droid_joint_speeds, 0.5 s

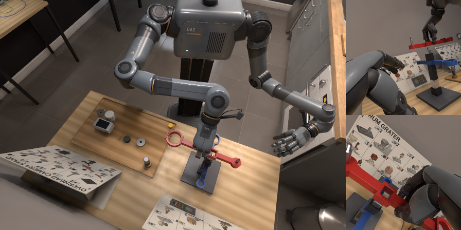R joints 72 35 -68 105 43 -99 97, 591 11 305, 0 0 -100, 95 -31 0, 12, tips 17 31 123, 25 60 124, 6 60 124, -14 42 56. L joints 7 19 39 95 93 -96 -43, 495 354 208, 15 -73 -67, -68 41 -61, 96, tips 17 13 122, 29 -106 123, 6 -107 125, -18 -107 121. Torso joints 748. Base. Camera 842 -93 976, -51 -3 -86, -8 100 1

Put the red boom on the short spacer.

[-0.06, 0.01, -0.04, 0.01, -0.07, 0.05, 0.02, 1.00, 0.000, 0.000, 0.000, 0.000, 0.000, 0.000, 0.000, 0.000, 0.000, 0.000, 0.000, 0.000, 0.00, 0.00, 0.00, 0.00, 0.00, 0.00, 0.00, 0.00, 0.000, 0.000, 0.000, 0.000, 0.000, 0.000, 0.000, 0.000, 0.000, 0.000, 0.000, 0.000, 0.000, 0.000, 0.000, 0.000]
